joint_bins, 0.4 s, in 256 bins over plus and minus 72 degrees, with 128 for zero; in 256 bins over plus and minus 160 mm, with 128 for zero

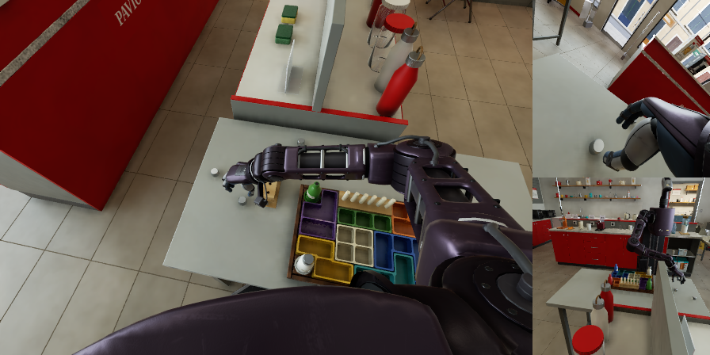R joints 53 33 -92 100 43 -40 19, 423 16 81, 0 0 -100, 49 87 0, 44, tips 13 11 104, 20 68 105, 5 68 105, -8 34 55, -18 33 50. Torso joints 846. Base. Camera 116 -12 699, 48 -7 -88, -15 -99 0

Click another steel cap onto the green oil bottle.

124 126 127 121 127 133 126 142 128 128 128 128 128 128 128 128 128 128 128 128 128 128 128 128 128 128 128
